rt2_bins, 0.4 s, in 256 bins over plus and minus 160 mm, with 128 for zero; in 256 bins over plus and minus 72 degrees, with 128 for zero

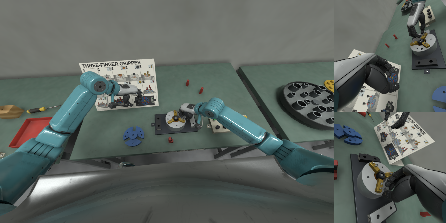R 405 -131 80, 2 1 -100, 77 64 2, 14, tips 16 32 125, 24 61 126, 6 61 125. L 466 139 174, 0 0 -100, -65 76 0, 30, tips 15 -24 124, 24 -69 126, 6 -69 126. Base. Camera 96 -5 650, 53 -4 -85, -8 -100 0

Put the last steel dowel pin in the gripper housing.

0 128 128 134 128 128 128 218 128 128 128 128 128 128 128 128 128 128 128 128 128 128 128 176 128 128 128 128 128 128 128 128 128 128 128 128
